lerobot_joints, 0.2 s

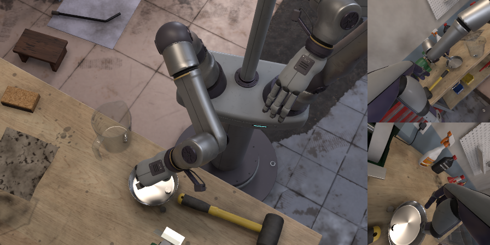R joints -27 30 95 -53 86 98, 498 -219 129, -26 -12 -96, 52 -85 -3, 14, tips 16 26 137, 25 77 138, 5 36 98, -11 30 88. L joints -65 -5 93 -30 79 35, 287 81 365, 0 0 -100, -90 45 0, 106, tips 17 12 136, 28 -115 137, 5 -116 138, -18 -116 134. Camera 938 -63 1419, -44 -7 -90, -21 98 2
{"right_j1.pos": -27.4, "right_j2.pos": 30.2, "right_j3.pos": 95.1, "right_j4.pos": -53.1, "right_j5.pos": 86.0, "right_j6.pos": 98.4, "right_grip.pos": 14, "right_thumb_x.pos": 16.1, "right_thumb_y.pos": 25.6, "right_thumb_z.pos": 136.5, "right_index_x.pos": 24.7, "right_index_y.pos": 76.7, "right_index_z.pos": 138.3, "right_middle_x.pos": 5.5, "right_middle_y.pos": 36.2, "right_middle_z.pos": 98.4, "right_ring_x.pos": -10.9, "right_ring_y.pos": 30.4, "right_ring_z.pos": 88.2, "left_j1.pos": -64.9, "left_j2.pos": -5.1, "left_j3.pos": 93.4, "left_j4.pos": -30.5, "left_j5.pos": 79.5, "left_j6.pos": 34.9, "left_grip.pos": 100, "left_thumb_x.pos": 16.6, "left_thumb_y.pos": 12.1, "left_thumb_z.pos": 135.7, "left_index_x.pos": 28.4, "left_index_y.pos": -114.9, "left_index_z.pos": 137.3, "left_middle_x.pos": 5.5, "left_middle_y.pos": -115.6, "left_middle_z.pos": 137.8, "left_ring_x.pos": -17.6, "left_ring_y.pos": -116.0, "left_ring_z.pos": 133.8}

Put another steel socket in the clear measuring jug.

{"right_j1.pos": -27.5, "right_j2.pos": 38.1, "right_j3.pos": 87.9, "right_j4.pos": -53.7, "right_j5.pos": 86.8, "right_j6.pos": 100.0, "right_grip.pos": 13, "right_thumb_x.pos": 16.1, "right_thumb_y.pos": 25.2, "right_thumb_z.pos": 136.5, "right_index_x.pos": 25.0, "right_index_y.pos": 76.7, "right_index_z.pos": 138.3, "right_middle_x.pos": 5.5, "right_middle_y.pos": 36.3, "right_middle_z.pos": 98.6, "right_ring_x.pos": -10.9, "right_ring_y.pos": 30.5, "right_ring_z.pos": 88.0, "left_j1.pos": -64.8, "left_j2.pos": -5.1, "left_j3.pos": 93.4, "left_j4.pos": -30.4, "left_j5.pos": 79.4, "left_j6.pos": 34.8, "left_grip.pos": 100, "left_thumb_x.pos": 16.5, "left_thumb_y.pos": 12.1, "left_thumb_z.pos": 135.8, "left_index_x.pos": 28.4, "left_index_y.pos": -114.9, "left_index_z.pos": 137.3, "left_middle_x.pos": 5.5, "left_middle_y.pos": -115.6, "left_middle_z.pos": 137.8, "left_ring_x.pos": -17.6, "left_ring_y.pos": -116.0, "left_ring_z.pos": 133.8}
